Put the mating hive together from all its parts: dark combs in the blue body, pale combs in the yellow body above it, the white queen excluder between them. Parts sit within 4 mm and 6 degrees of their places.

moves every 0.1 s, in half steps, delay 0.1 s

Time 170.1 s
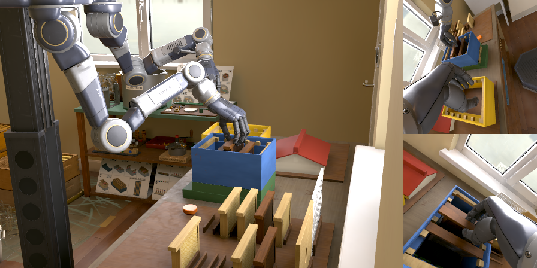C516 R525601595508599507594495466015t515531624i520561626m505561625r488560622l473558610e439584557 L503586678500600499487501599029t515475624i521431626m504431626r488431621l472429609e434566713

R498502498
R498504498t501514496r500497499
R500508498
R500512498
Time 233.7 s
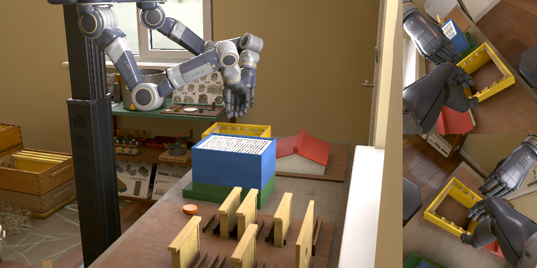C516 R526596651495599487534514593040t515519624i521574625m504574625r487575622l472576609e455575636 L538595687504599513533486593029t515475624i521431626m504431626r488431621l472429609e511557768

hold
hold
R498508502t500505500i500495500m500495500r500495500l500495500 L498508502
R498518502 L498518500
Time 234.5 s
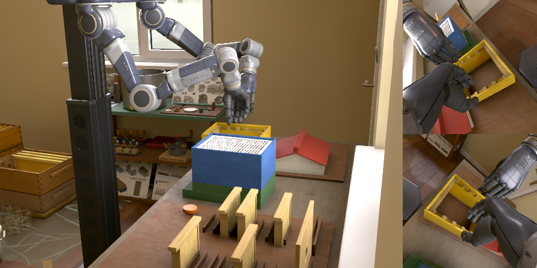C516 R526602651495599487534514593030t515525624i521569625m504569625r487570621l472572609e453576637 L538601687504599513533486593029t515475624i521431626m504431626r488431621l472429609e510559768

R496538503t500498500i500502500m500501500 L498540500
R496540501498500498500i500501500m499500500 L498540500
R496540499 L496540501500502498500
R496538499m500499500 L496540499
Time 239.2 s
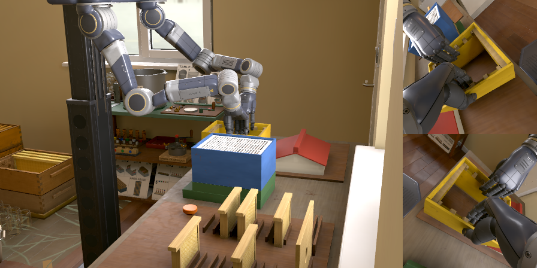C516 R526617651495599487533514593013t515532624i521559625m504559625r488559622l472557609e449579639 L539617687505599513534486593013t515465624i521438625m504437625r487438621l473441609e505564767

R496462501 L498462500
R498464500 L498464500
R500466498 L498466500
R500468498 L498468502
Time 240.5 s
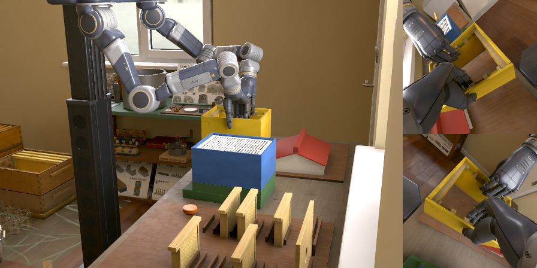C516 R526604651495599487533514593013t515532624i521559625m504559625r488559622l472557609e452577638 L539604687505599513534487593013t515465624i521438625m504437625r487438622l473441609e509560768

R496462501e504462499 L498462500e502462498
R496450501e506454499 L498450500e504456497
R496446501e508454498 L496444501i499517494m500509496r501505498e506454497
R498452500e506456499 L496450501e504456497
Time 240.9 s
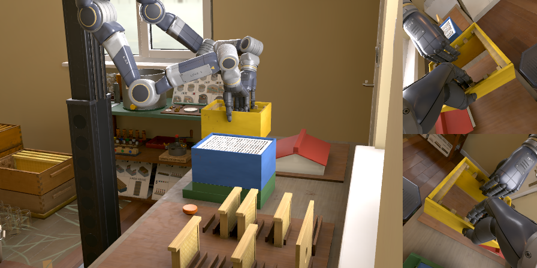C516 R526595651496599487533514593013t515532624i521559625m504559625r488559622l472557609e453568637 L539595687505599513533487593013t515465624i521438625m504437625r487438622l473441609e509551769

R498458500e504456499 L498458500e502458498
R498456500e504456499 L498458500e502458498
R496456499e504458499 L496458501e502458498
R496458501e504458499 L496456501e502458498
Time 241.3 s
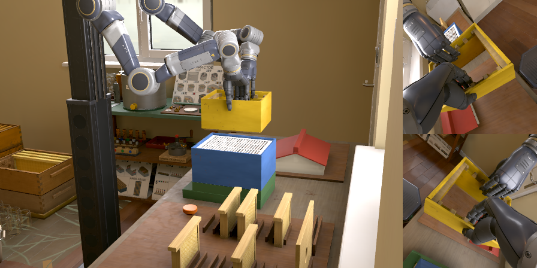C516 R526587651496599487533514593013t515532624i521559625m504559625r488559622l472557609e453561637 L539587687505599513533487593013t515466624i521438625m504438625r488438621l473441609e509544768

R496458501e504458499 L496456503e504458497
R496458501e504458499 L498458500e502458498
R498462500e502458500 L498462500e501460496
R498472498e500460500 L498472500e499464496
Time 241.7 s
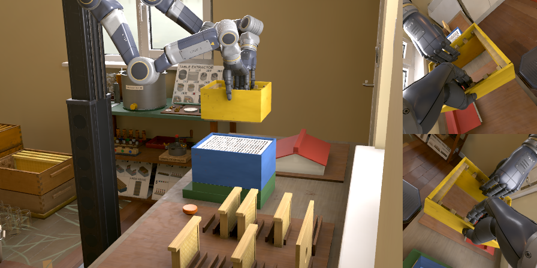C516 R526578651496599487533514593013t515532624i521559625m504559625r488559622l472557609e453552637 L539578687505599513533487593013t515465624i521438625m504438625r488438621l473441609e509535769

R496486499 L496486501
hold
hold
R498494500
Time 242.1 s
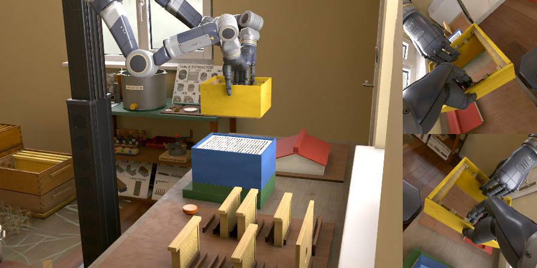C516 R526575651495599487533514593013t515532624i521559625m504559625r488559622l472557609e452548638 L538575687504599513534487593013t515465624i521438625m504438625r488438621l473441609e509531768

hold
hold
B502495499
B504484498
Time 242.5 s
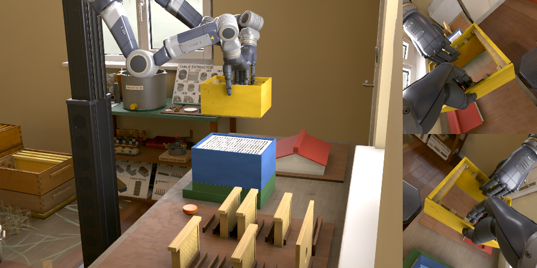C516 R526575651496599487533514593013t515532624i521559625m504559625r488559622l472557609e452548637 L539575686505599512534487593013t515465624i521438625m504438625r488438621l473441609e509531768

B508472497
B511462496
B514454495
B515447495
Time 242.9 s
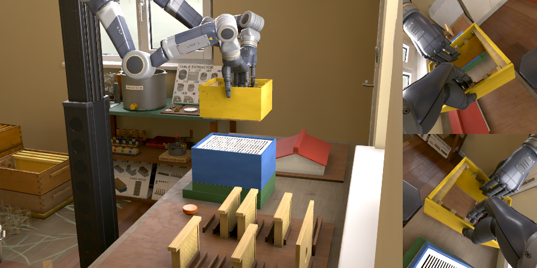C516 R524575633495599487534514593013t515532624i521559625m504559625r488559622l472557609e450548620 L537575668505599512535487593013t515465624i521438625m504438625r488438621l473441609e508531750

B517442494
B517440494
B517441494
B516443494
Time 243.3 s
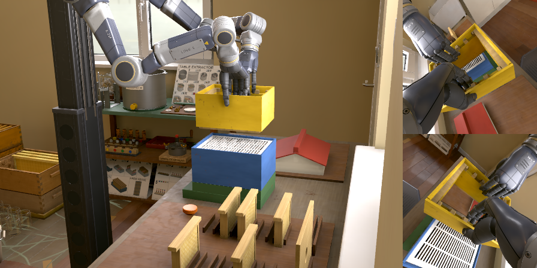C516 R521575607495599487536514592013t515532624i521559625m504559625r488559622l472557609e447548599 L535575642505599512536487592013t515466624i521438625m504438625r488438621l473441609e507531729

B515448494
Rt504529488m500491496 B513456495
B510465496
Lt504472488r500504499 B507475497
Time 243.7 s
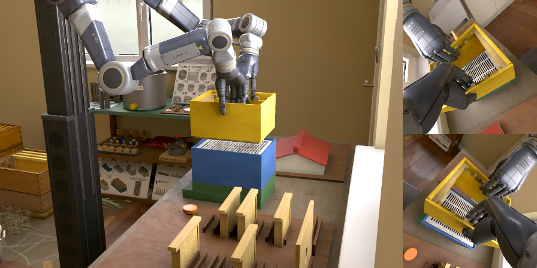C516 R518575582495599488537513592013t515532624i521559625m504559625r488559622l472557609e443548575 L532575617505599513538486592013t515466624i521438625m504438625r488438621l473441609e506531703

B504487499
hold
hold
hold
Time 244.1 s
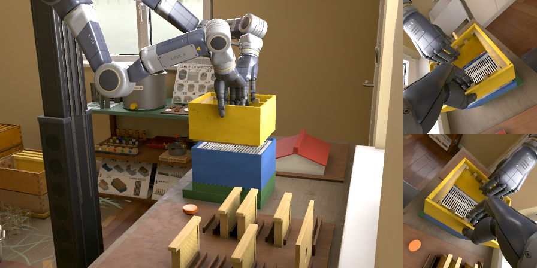C516 R517575578495599487538514592013t515532624i521559625m504559625r488559622l472557609e442548568 L531575612505599513538486591013t515466624i521438625m504438625r488438621l473441609e505531696

hold
hold
hold
hold
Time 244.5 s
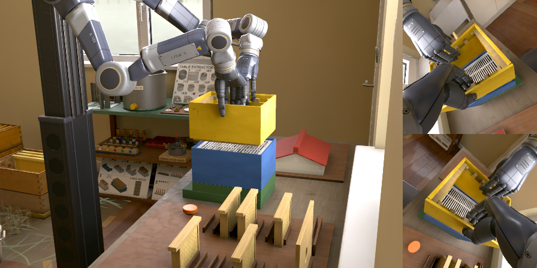C516 R517575578495599487538514592013t515532624i521559625m504559625r488559622l472557609e442548568 L531575612505599512538487592013t515466624i521438625m504438625r488438621l473441609e505531696

hold
hold
R499500504 L499502504
R499506504 L499506504
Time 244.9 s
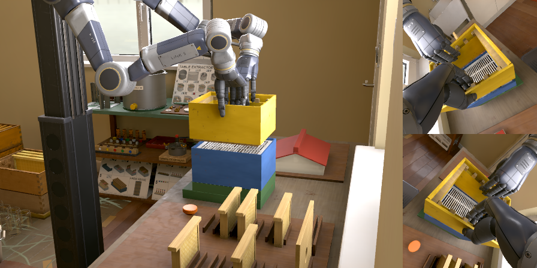C516 R517575578495599487538514592013t515532624i521559625m504559625r488559622l472557609e442548568 L531575613505599512538487592013t515466624i521438625m504438625r488438621l473441609e505531696

R498510502 L499508504
R500510502 L499508504
R500508502 L499508504
R501506504 L499508504
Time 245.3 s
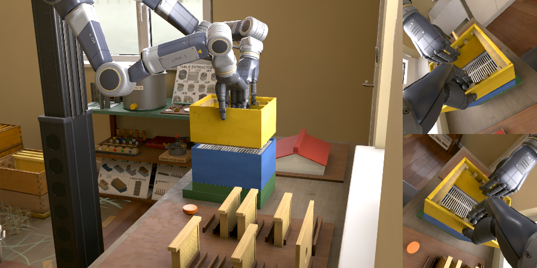C516 R518578579495599487538514592013t515532624i521559625m504559625r488559622l472557609e442548568 L532578613505599512538487592013t515466624i521438625m504438625r488438621l473441609e504532696

R498502502
hold
hold
R498498498500500500500 L498498498
R497500496 L497500496
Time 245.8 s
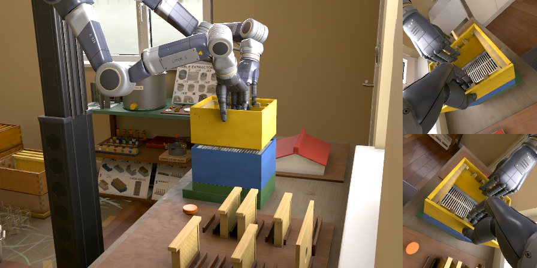C516 R518579579495599487537514592013t515532624i521559625m504559625r488559622l472557609e442548568 L532579614505599512538487592013t515466624i521438625m504438625r488438621l473441609e504532696

R498504498 L497504496
R496506501 L498508498
R496506501 L496506499
R496504499 L496504499
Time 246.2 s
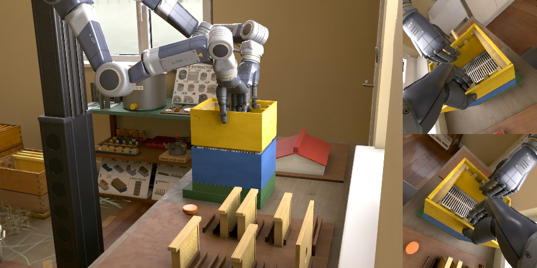C516 R518580578495599487537514592013t515532624i521559625m504559625r488559622l472557609e442548568 L532581613505599513538486592013t515466624i521438625m504438625r488438621l473441609e504533695

R498504500 L496502501
L496502501
R498498502 L498500500
hold
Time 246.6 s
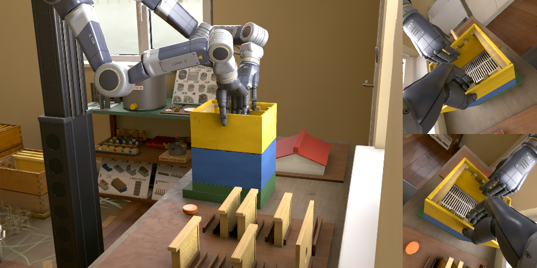C516 R518582578495599487537514592013t515531624i521559625m504559625r488559622l472557609e442549569 L532582613505599512538487592013t515466624i521438625m504438625r488438621l472441609e503533695

hold
hold
R496498501t502515495i500492497m500495498r500497499 L496498501t502485495i500508497m500504498r500502499
Rt500501500i500499500m500499500r500500501 Lt500499500i500500501m500501500r500501500
Rt500499500i500502500m500502500r500502500l500502500 Lt500501500i500498500m500498500r500498500l500498500
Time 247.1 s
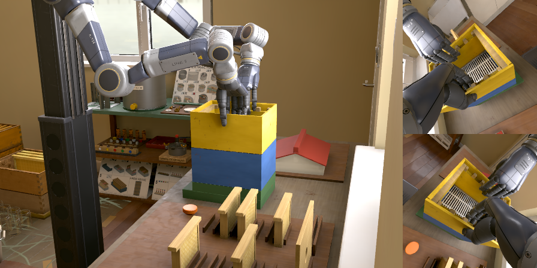C516 R518582578495599487537514592014t515531624i521559625m504559625r487559622l472557609e442549569 L532582613505599512538487592013t515467624i521438625m504438625r488438621l472441609e503533695

Rt500498500i500503500m500503500r500503500l500503500 Lt500502500i500497500m500497500r500497500l500497500
Rt500497500i500504500m500504500r500504499l500505500 Lt500503499i500496499m500496499r500496500l500495500
Rt500493500i500508500m500508500r500509500l500509500 Lt500509499i500493499m500492500r500492500l500492500
R498500500t500493500i500509500m500509500r500510500l500512500 Lt500509500i500494500m500495501l500491500
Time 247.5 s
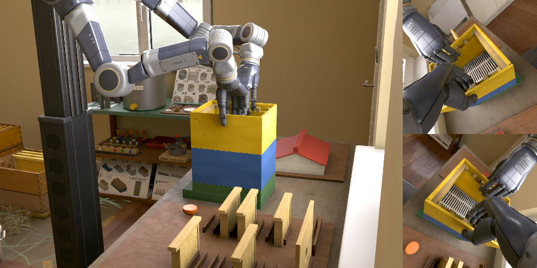C516 R518581578495599487538514592023t515526625i521564626m504564626r487564622l472562609e442549569 L532582613505599513538486592023t515471624i521433625m504433624r488433621l473436609e503533695

Rt500496500 L498498500t500506500l500491500
Ri500503500m500503500r500503500l500507500
hold
Lm500499500
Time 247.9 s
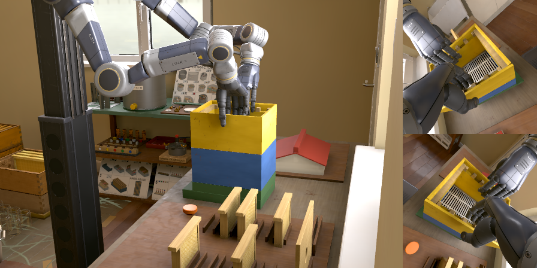C516 R518582578495599487537514592034t515522625i521571626m504571626r487571622l472573609e442549569 L532582613505599513538486592033t515477624i521429625m504429625r488429621l473427609e504533695

Lt500500501
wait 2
R496482501 L498490500
R496462501 L498480500
R496440499 L498468500
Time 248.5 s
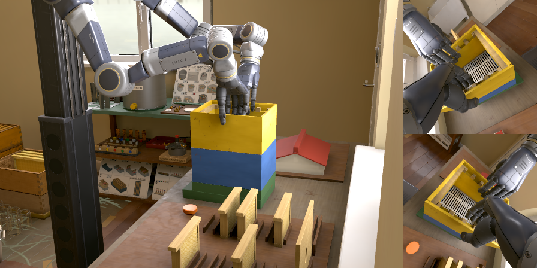C516 R518578578495599487537514592034t515522625i521571626m504571626r487571622l472573609e442548568 L532580613505599513538486592033t515477625i521429625m504429625r488429621l473427609e504533695

R495430497500502500500 L496462501
R497448493502512498500 L496458503
R497476484502522498500 L496458503
R495492473502528498500 L495460507498498500500e510484508
